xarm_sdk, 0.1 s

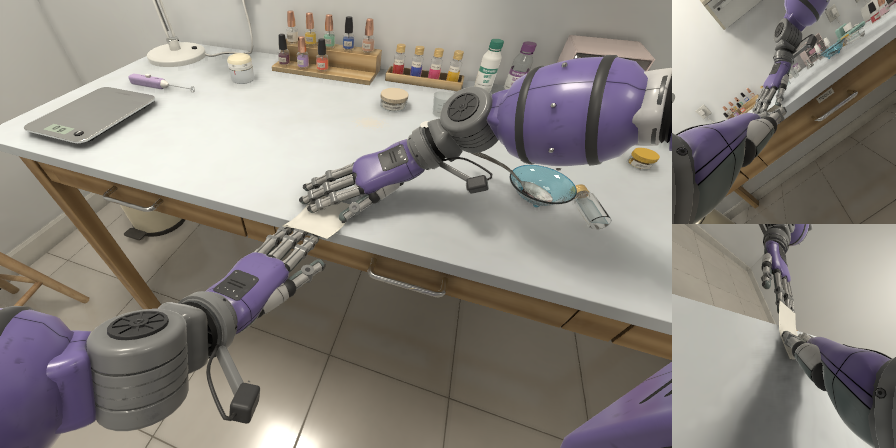R 576 -259 732, 34 9 -94, 16 97 16, 30, tips 55 104 75, 26 145 94, 5 154 101, -17 145 97. L 463 -71 715, 23 -26 -94, -62 70 -34, 29, tips 55 -104 75, 27 -144 97, 5 -153 103, -18 -144 98. Camera 205 -34 1129, 63 -30 -71, -42 -91 0
right.set_servo_cartesian([575.7, -259.2, 731.6, 170.5, 18.5, 167.5])
right.set_gripper_position(269)
right.move_thumb(54.7, 104.1, 74.9)
right.move_index(26.0, 145.3, 93.9)
right.move_middle(4.7, 153.9, 101.3)
right.move_ring(-17.3, 145.2, 97.2)
left.set_servo_cartesian([463.3, -71.0, 714.9, -159.8, 0.1, -138.6])
left.set_gripper_position(261)
left.move_thumb(55.3, -103.8, 74.8)
left.move_index(26.7, -143.7, 97.0)
left.move_middle(4.9, -152.8, 102.6)
left.move_ring(-17.6, -144.5, 97.9)

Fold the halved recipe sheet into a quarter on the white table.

right.set_servo_cartesian([575.0, -259.8, 727.0, 171.7, 18.7, 168.0])
right.set_gripper_position(252)
right.move_thumb(56.7, 103.3, 75.5)
right.move_index(28.9, 139.1, 100.9)
right.move_middle(4.8, 153.1, 102.2)
right.move_ring(-17.4, 144.7, 97.9)
left.set_servo_cartesian([468.7, -75.7, 733.9, -160.0, 0.0, -138.7])
left.set_gripper_position(259)
left.move_thumb(55.4, -104.2, 75.0)
left.move_middle(4.9, -153.0, 102.4)
